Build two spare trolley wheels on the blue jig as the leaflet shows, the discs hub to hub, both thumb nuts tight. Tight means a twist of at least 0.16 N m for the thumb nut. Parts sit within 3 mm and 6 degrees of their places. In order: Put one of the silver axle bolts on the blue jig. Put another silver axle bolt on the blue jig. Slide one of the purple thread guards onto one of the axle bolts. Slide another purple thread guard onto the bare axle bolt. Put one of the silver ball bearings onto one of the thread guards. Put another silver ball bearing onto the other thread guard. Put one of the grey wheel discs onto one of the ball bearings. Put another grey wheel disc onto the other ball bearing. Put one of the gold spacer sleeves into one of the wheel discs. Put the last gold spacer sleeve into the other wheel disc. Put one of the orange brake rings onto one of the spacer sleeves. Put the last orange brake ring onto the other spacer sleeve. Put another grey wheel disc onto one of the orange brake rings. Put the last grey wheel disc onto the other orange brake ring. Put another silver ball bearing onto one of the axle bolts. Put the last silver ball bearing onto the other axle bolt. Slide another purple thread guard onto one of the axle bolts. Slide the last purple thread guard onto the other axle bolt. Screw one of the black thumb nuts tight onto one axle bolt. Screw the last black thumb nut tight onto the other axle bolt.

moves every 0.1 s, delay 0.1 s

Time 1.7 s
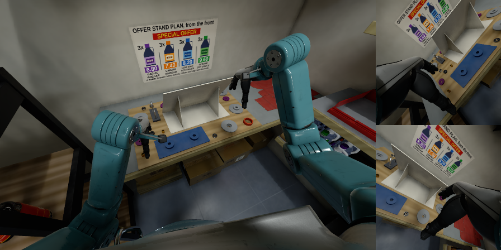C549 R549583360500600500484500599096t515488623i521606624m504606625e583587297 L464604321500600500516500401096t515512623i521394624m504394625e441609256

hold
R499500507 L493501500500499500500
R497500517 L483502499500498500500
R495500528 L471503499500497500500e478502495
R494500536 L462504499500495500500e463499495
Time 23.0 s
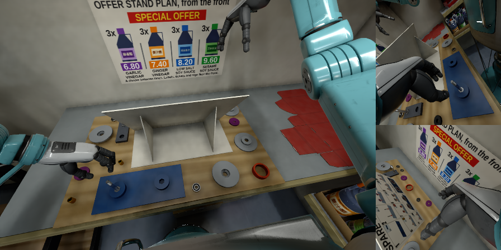C549 R536543370490593465452526584096t515488623i521606624m504606625e574536315 L435598293508600496411505454039t515480625i524426625m506426625e387593232

L479494547501485502500m500501500
L481496549501484502500m501500500e505494529
L484497550501484502500m500501500e508495530
L487499551501484502500t500499500e510494531
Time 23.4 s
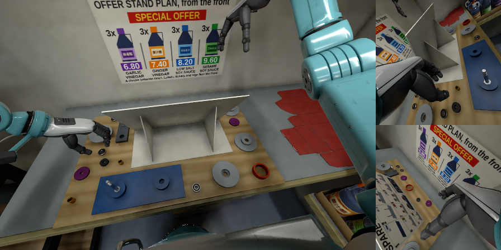C549 R536543370490593465452526584096t515488623i521606624m504606625e574536315 L427596313507600498424503435038t515480625i524427625m506427625e387589243

L490501552501484502500i500501500m500501500
L493503553501484503500
L496506553501484503500
L498508552501484502500
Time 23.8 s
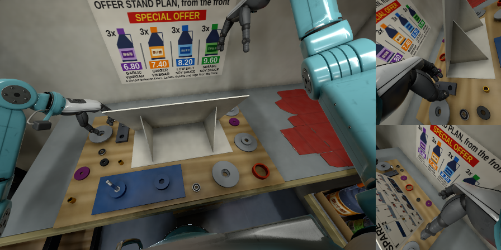C549 R536543370490593465452526584096t515488623i521606624m504606625e574536315 L422596335504600499440501420037t515479625i524428625m506427625e392586257

L499511552501484502500
L498513550501484503500
L497513539501487502500
L496511526501491502500
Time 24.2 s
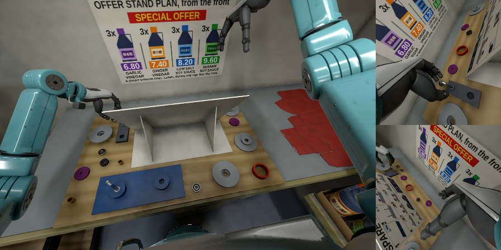C549 R536543370490593465452526584096t515488623i521606624m504606625e574536315 L421601356501600499460499408037t515479625i524428625m507428625e400582270

L497507513
hold
hold
hold
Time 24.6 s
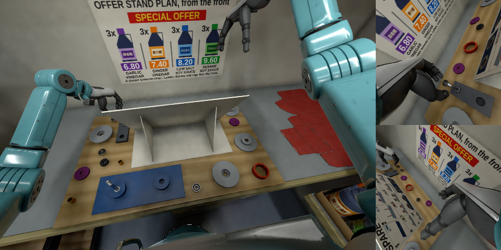C549 R536543370490593465452526584096t515488623i521606624m504606625e574536315 L420603361500600499465499406037t515479625i524428625m507428625e403581273

hold
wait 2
L503509499
L506518498
L506522498
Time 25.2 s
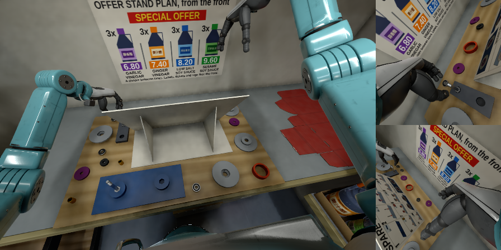C549 R536543370490593465452526584096t515488623i521606624m504606625e574536315 L421605361500600500465500406037t515479625i524428625m507428625e403582273

L504521500501499500500
L501517500
L501511500
L500505500
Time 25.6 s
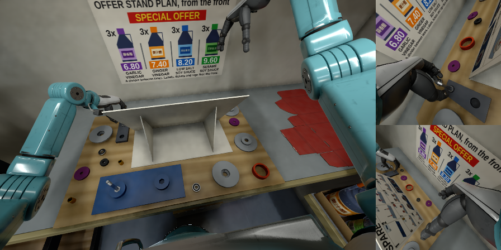C549 R536543370490593465452526584096t515488623i521606624m504606625e574536315 L422613360500600500466500406037t515479625i524428625m507428625e405586270

hold
hold
Lt500497500i500503500m500502500
Lt500495500i500505500m500505500
Lt500495500i500505500
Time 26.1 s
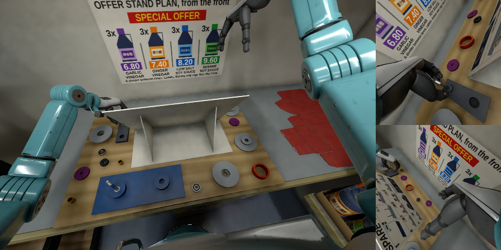C549 R536543370490593465452526584096t515488623i521606624m504606625e574536315 L422615360500600501466501406034t516478625i524429625m506429625e405586270

Lt500495500i500505500m500505500
Lt499495500i500505500m500505500
Lt499495500i500505500m500505500
Lt500495500i500505500m500505500
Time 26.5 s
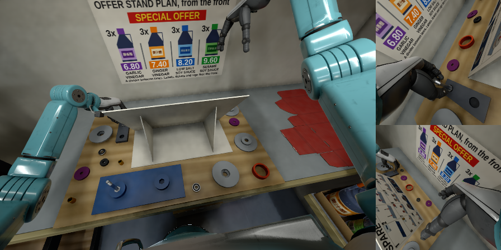C549 R536543370490593465452526584096t515488623i521606624m504606625e574536315 L422615360500600501466500406023t516472625i524435625m506434625e405586270

Lt500495500i500505500m500505500
Lt500495500i500505500m500505500
Lt500495500i500506500m500505500
Lt500495500i500506500m500505500
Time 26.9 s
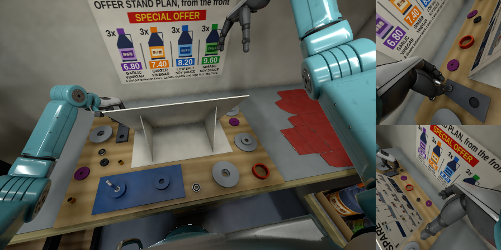C549 R536543370490593465452526584096t515488623i521606624m504606625e574536315 L422615360500600501466500406011t515466625i524441626m506440625e405586270

Lt500495500i500506500m500505500
Lt500498500m500505500
Lt500498499i499502499m500503500
Lt501494498i499503499m500501499
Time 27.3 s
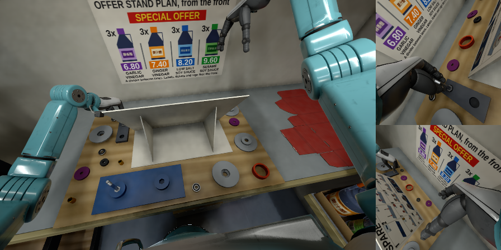C549 R536543370490593465452526584096t515488623i521606624m504606625e574536315 L422615360500600501466501406003t515463625i525446626m507446626e405586270

Lt501489496i498504498m500502498
Lt501490497
hold
hold
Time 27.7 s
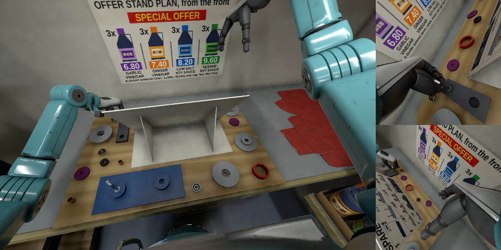C549 R536543370490593465452526584096t515488623i521606624m504606625e574536315 L422615360500600501466500406001t515462624i524446626m507446625e405586270

L500496500i499505498
L500492500
L500489500
L500488500
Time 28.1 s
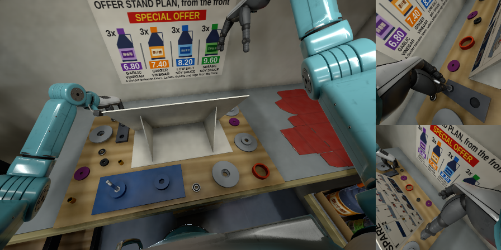C549 R536543370490593465452526584096t515488623i521606624m504606625e574536315 L422613360500600500466500406001t515462624i524446626m507445625e405586270

L500486500m499504498
L500487500t501491497i499506498
L500492500t501490497m499505498
Lt502489497
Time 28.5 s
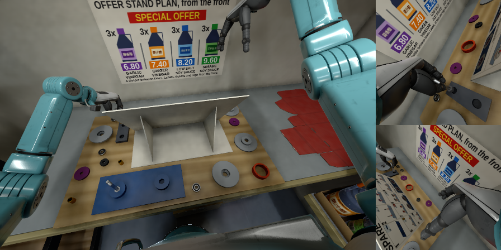C549 R536543370490593465452526584096t515488623i521606624m504606625e574536315 L422608360500600501466501406000t515461624i524447625m506446625e404584272

L500499500m500504498
Lt501490497
L501499499
L505498493500502499500
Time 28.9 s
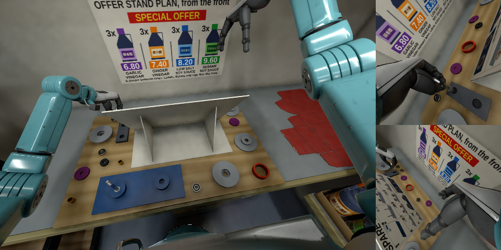C549 R536543370490593465452526584096t515488623i521606624m504606625e574536315 L423607360500600501466500406000t515460624i525447626m506446625e404584272

L509497485500503499500
L508497473500507500500
L505497462500511499500
L501497458500514499500
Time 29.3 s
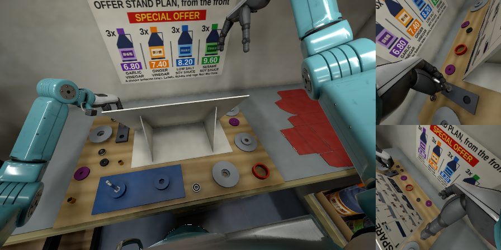C549 R536543370490593465452526584096t515488623i521606624m504606625e574536315 L426606352500600501459501409000t515460624i525447626m506446625e402586268

L499498457500514499500
L499499457500514498500
L501499456499514498500
L505499457499514499500e489506473
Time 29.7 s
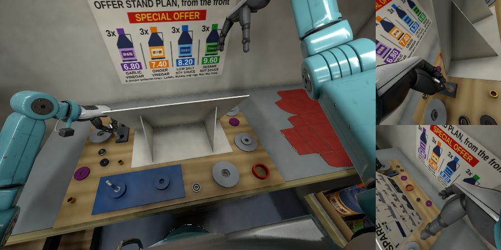C549 R536543370490593465452526584096t515488623i521606624m504606625e574536315 L426605334503600502441503419000t515460624i525447626m506446625e394590255

L510500458499514499500
L515501460499514498500
L520501462499514498500
L525501466499514499500
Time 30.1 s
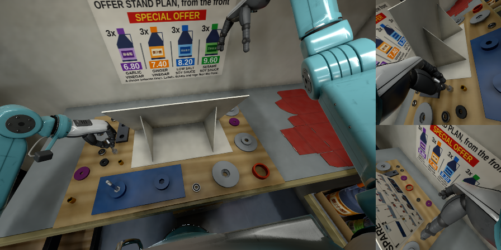C549 R536543370490593465452526584096t515488623i521606624m504606625e574536315 L431605316504600501427504432000t515460624i525447626m506446625e390592244

L529501469500514499500
L533501473499514498500
L536500477499514498500
L538500480499514499500
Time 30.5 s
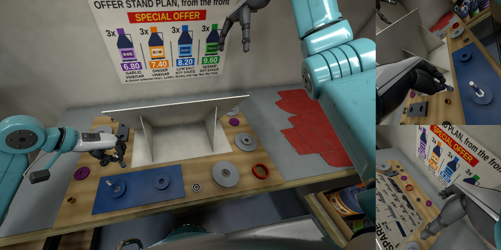C549 R536543370490593465452526584096t515488623i521606624m504606625e574536315 L443605304506600499414505449000t515460624i525447626m506446625e390594239

L539501483500514499500e516510512
L540501486500514498500e520511515
L541501487499513498500
L541500489499513499500
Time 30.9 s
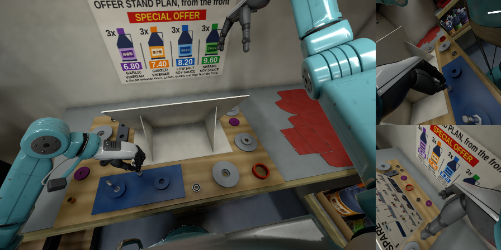C549 R536543370490593465452526584096t515488623i521606624m504606625e574536315 L460606296507600498406506467000t515460624i525447626m506446625e397598244

L540500491499513499500
L532500494499510499500
L521500496500507499500
L510500498
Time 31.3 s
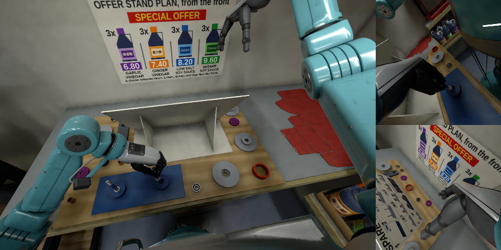C549 R536543370490593465452526584096t515488623i521606624m504606625e574536315 L475606293507600495402506483000t515460624i525447626m506446625e406600252

L503500499500501499500
hold
hold
hold
hold
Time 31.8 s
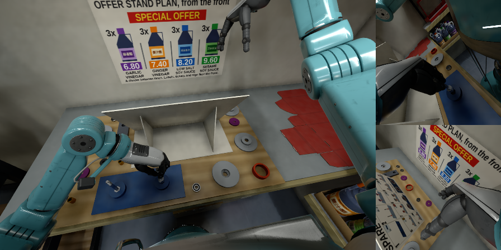C549 R536543370490593465452526584096t515488623i521606624m504606625e574536315 L477606292508600495401507485000t515460624i525447626m506446625e407600253

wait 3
L500503500502497501500
L500505500503495502500
L500506499502500501500
L500507499501506500500
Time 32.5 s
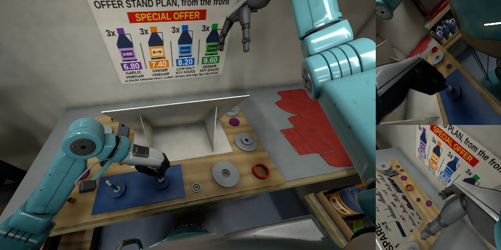C549 R536543370490593465452526584096t515488623i521606624m504606625e574536315 L477607293507600498402506481000t515460624i525447626m506446625e407601252

L500506500500508500500
L500504501500506500500
L500502501500501500500
L500502500500495500500
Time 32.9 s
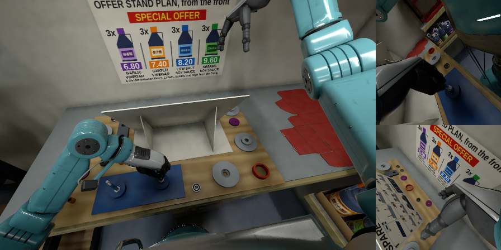C549 R536543370490593465452526584096t515488623i521606624m504606625e574536315 L477610293507600498401506490000t515460624i525447626m506446625e407601252

L500502499500490500500
L500501499500488500500
L500501500500488500500
L500501500500490500500
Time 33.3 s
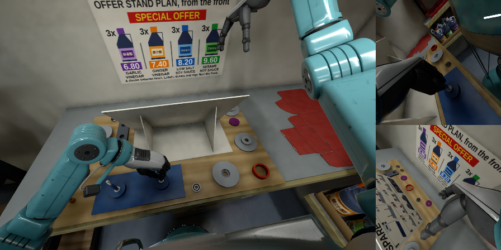C549 R536543370490593465452526584096t515488623i521606624m504606625e574536315 L477610292507600498403506478000t515460624i525447626m506446625e406602249

L500501500501500500500e503502498
L500501500501509500500
L500501500500509500500
hold
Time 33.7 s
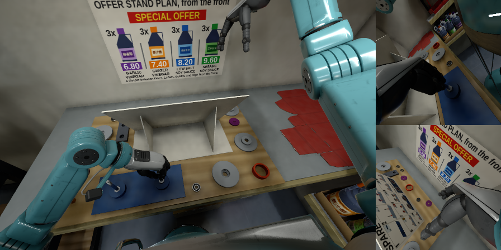C549 R536543370490593465452526584096t515488623i521606624m504606625e574536315 L477611293507600499403507477000t515460624i525447626m506446625e407603248

L500500500
hold
Lt501491497
L500504500t501498498i499500499m500498499
